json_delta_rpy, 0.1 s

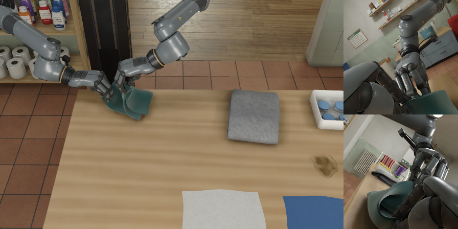R 532 99 911, 6 57 -82, 20 80 57, 0, tips 17 35 124, 24 50 125, 6 48 124, -13 48 121. L 556 157 973, -1 -35 -94, -23 91 -34, 1, tips 20 -33 125, 24 -52 125, 6 -49 124, -13 -47 121. Camera 1507 310 1803, -70 0 -71, 0 100 0

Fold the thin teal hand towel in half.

{"right": {"position": {"x": 0.1, "y": -7.7, "z": -7.2}, "rotation": {"roll": -0.1, "pitch": -0.6, "yaw": -0.3}}, "left": {"position": {"x": -3.9, "y": -7.8, "z": -5.5}, "rotation": {"roll": 0.8, "pitch": -0.1, "yaw": 0.2}, "grip": 0.00}}
